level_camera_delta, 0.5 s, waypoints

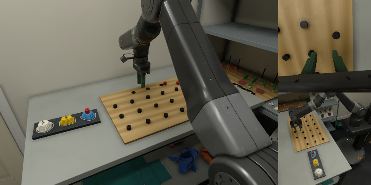R 3 440 813, 0 100 -1, -37 0 93, 36. Base. Camera 519, -1 52 85, 100 2 0

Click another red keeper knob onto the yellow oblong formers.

R640519608500500500500 B500500500
